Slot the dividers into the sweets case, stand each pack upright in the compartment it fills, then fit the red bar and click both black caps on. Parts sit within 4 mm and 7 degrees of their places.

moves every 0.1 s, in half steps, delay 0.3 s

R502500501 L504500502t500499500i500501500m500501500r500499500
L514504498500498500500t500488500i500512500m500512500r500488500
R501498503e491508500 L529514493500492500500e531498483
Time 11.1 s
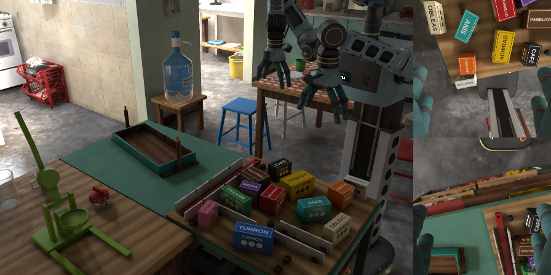C527 R561623604500600500560500420112t519434631i519566631m481566631r481434631e576552677 L579613502500600500441500580112t519566631i519434631m481434631r481566631e650586502

R498498504e485512504 L554526487500486500500t500489500i500511500m500511500r500489500e560494472
R498498504e482516505 L578538482500480500500t500489500i500511500m500511500r500489500e586498464
R496498505e482516505 L600552476500474500500t500489500i500511500m500511500r500489500e604516456
R493500506e483518508 L617560473502470501500t500489500i500511500m500511500r500489500e618532460
R490500509e483518508 L625566470503468499500t500489500i500511500m500511500r500489500e626540468
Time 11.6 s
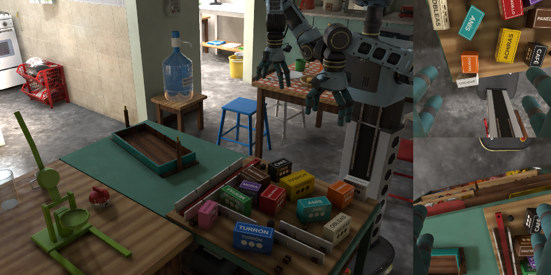C527 R560623604500600500559500420112t519434631i519566631m481566631r481434631e574554678 L586618500500600499435501576088t519552631i519447631m481447631r481553631e659586498

R487500510e483518508 L629568469503468499500t500489500i500511500m500511500r500489500
R485498513e485516509 L629568469501466498500t500489500i500511500m500511500r500489500
R483500514 L629568469501466498500t500488500i500511500m500511500r500489500
R483500514 L629568469501466498500t500488500i500512500m500512500r500488500
R481500513 L629568469501466498500t500487500i500512500m500512500r500488500
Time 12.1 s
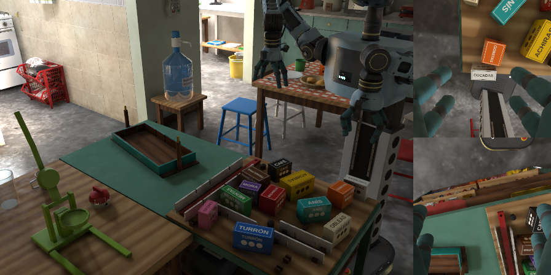C527 R558623605500600500559499420112t519434631i519566631m481566631r481434631e571558681 L613632494499600499419500558055t519534631i519463632m481463632r481537632e688594491

R481498513 L629568469501466498500t500494499i500513499m500513499r500487499
R481498513 L627568469501466498500t500494499i500506499m500506499r500494499
R481500513 L627568469501466498500i500506500m500506500r500494500
R481500513 L627568469501466498500i500504499m500504499r500496499
R481500513 L627566469501468498500t500492498i500513496m500513496r500487496
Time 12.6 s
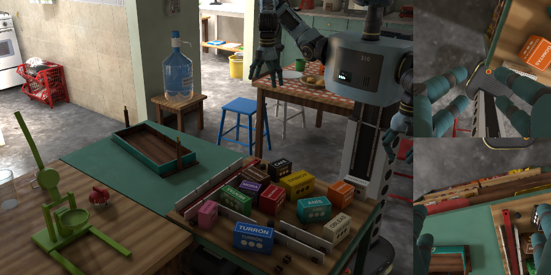C527 R553623608500600500559499420112t519434631i519566631m481566631r481434631e570560683 L641647487499600500407499535024t519520631i519479631m481479631r481521631e716603499

R483500514 L627566470499468497500t500498500i500504499m500504499r500496499
R485500513 L627566470499468497500t500493498i500511497m500511497r500489497
R486500511 L624564471499468497500t500503501i500496502m500496502r500504502e559510574
R487500510 L612558473498470499500
R490500509 L597550477498474499500
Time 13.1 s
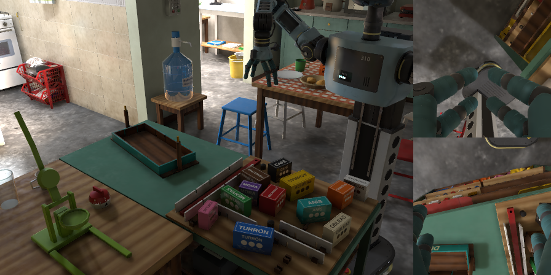C527 R549623610500600500559500420112t519434631i519566631m481566631r481434631e570561684 L669663480499600500401499511009t519513630i519488629m481488629r481512629e737607515

R493498506 L577540484498480499500t500502501
R496498505 L560530487499484497500
L538518493
R500500504 L519508497
L506502501500498500500
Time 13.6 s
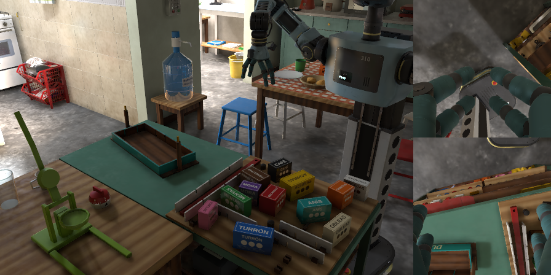C527 R547623612500600500559500420112t519434631i519566631m481566631r481434631e569562685 L689674475500600500400500492016t519516631i519484631m481484631r481516631e744607527

hold
hold
hold
hold
hold
R502500505 L500496504
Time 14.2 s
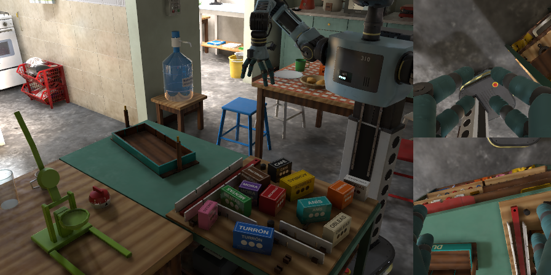C527 R547623612500600500559500420112t519434631i519566631m481566631r481434631e569562685 L692675474500600500401500490016t519516631i519484631m481484631r481516631e745607528

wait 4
B500500499
B503498494
B509494483
R497500503 B515490472
B520486461
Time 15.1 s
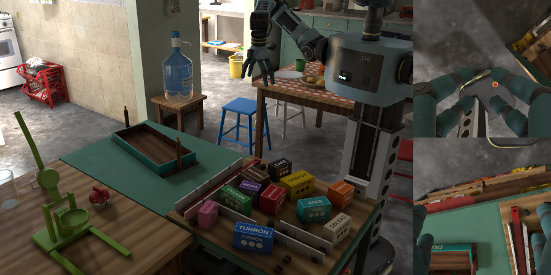C527 R547623612500600500559500419112t519434631i519566631m481566631r481434631e569562686 L691675475500600500401500490016t519516631i519484631m481484631r481516631e744607527

B525482451
B530478442
B533476435
L499498502 B536473428
B538471424
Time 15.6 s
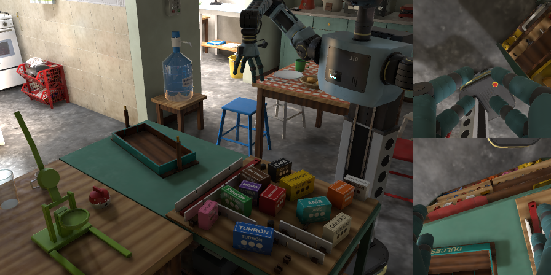C527 R535623628500600500548500412112t519434631i519566631m481566631r481434631e567562700 L659675472500600500400500503016t519516631i519484631m481484631r481516631e715607516

B540470421
B540470420
B540470420
B538471423
B537473427
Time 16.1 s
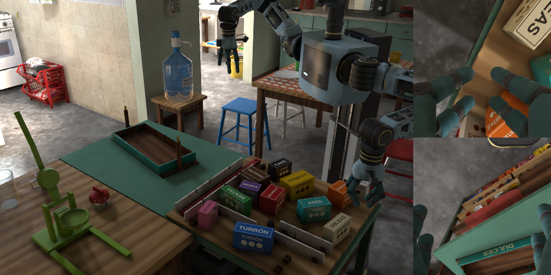C527 R518623665500600500522500402112t519434631i519566631m481566631r481434631e569562725 L595675480500600500405500531016t519516631i519484631m481484631r481516631e659607507

B534475432
B531477439
B526481448
B522485457
B517488467
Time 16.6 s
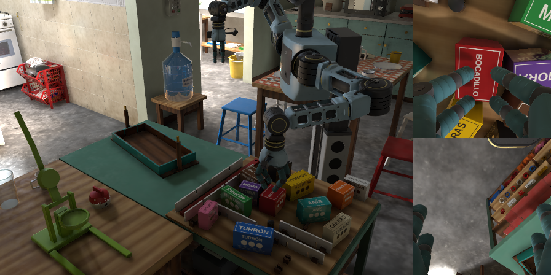C527 R512623704500600500495500400112t519434631i519566631m481566631r481434631e577562748 L536675506500600500417500555016t519516631i519484631m481484631r481516631e607607514

B511492479
B505497491
hold
hold
hold
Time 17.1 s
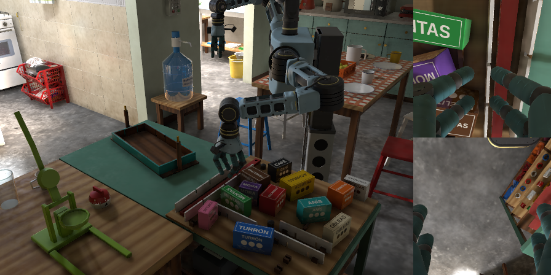C527 R512623723500600499482500402112t519434631i519566631m481566631r481434631e582562756 L511674523500600500424500565016t519516631i519484631m481484631r481516631e587607521

hold
hold
hold
hold
hold
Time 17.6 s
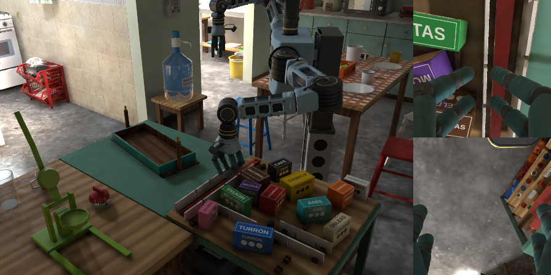C527 R513623722500600500482500402112t519434631i519566631m481566631r481434631e581562756 L511675523500600500424500565016t519516631i519484631m481484631r481516631e587607520

L500518500
L497538501
L497556501
L499564502
L501556503
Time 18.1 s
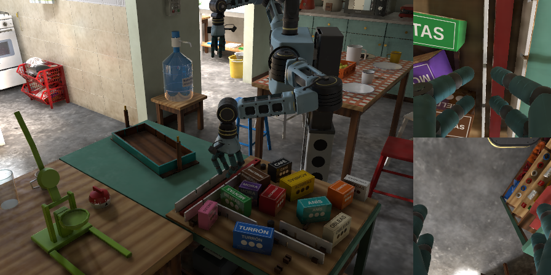C527 R513623722500600500482500402112t519434631i519566631m481566631r481434631e581562756 L511676523500600500424500565016t519516631i519484631m481484631r481516631e586607520

L502544501e490504498
L502524501e498506499
hold
hold
hold
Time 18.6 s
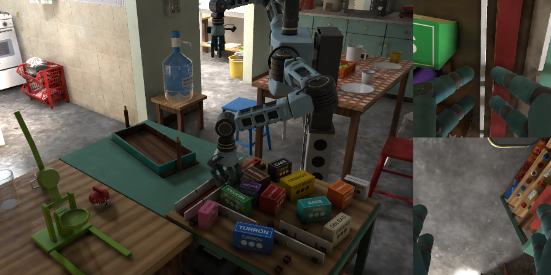C527 R512623722500600500482500402112t519434631i519566631m481566631r481434631e581562756 L510689523501600500424500565016t519516631i519484631m481484631r481516631e582607519

Lt500495500i500505500m500505500r500495500
hold
Lt500495500m500505500
Lt500495500i500505500m500505500r500495500
Lt500495500i500505500m500505500r500495500
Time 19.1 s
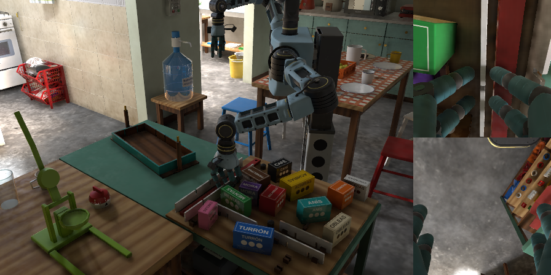C527 R512623722500600500482500402112t519434631i519566631m481566631r481434631e581562756 L510689523500600500424500565010t519513631i519487631m481487631r481513631e582608519

Lt500495500i500505500m500505500r500495500
Lt500500499i500501500m500500499r500495500
Lt500492496i500512495m500512495r500489495
L502496501t500484491i500523486m500524486r500478487
L502472501t500478488i500532479m500533479r500470479
L502444501m500531479
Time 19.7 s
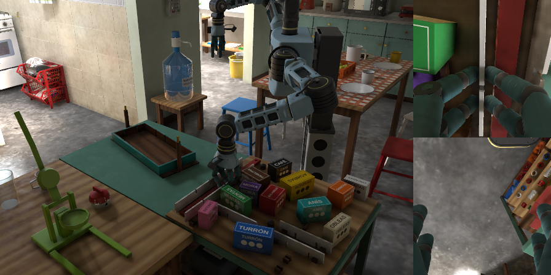C527 R512623722500600500482500402112t519434631i519566631m481566631r481434631e581562756 L510689523500600500424500565003t519509631i519490632m481490631r481508632e582608519

L502414501t500480489i500530480
L500400504e520500504
L493406516500494500500e504506502
L478422536500486500500
L455440563500474500500
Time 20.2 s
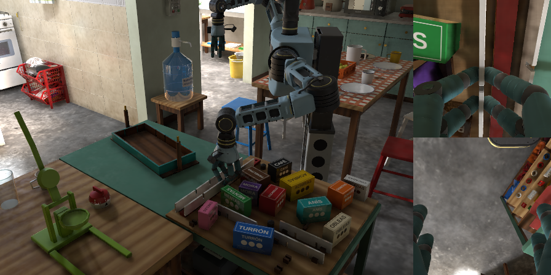C527 R512623722500600500482500402112t519434631i519566631m481566631r481434631e581562756 L510679523500600500424500565000t519507630i519492631m481492631r481507631e586607520

L435454587500464500500
L422460608501454498500
L415462620503450499500
L413462623502448501500
L415462624502448501500
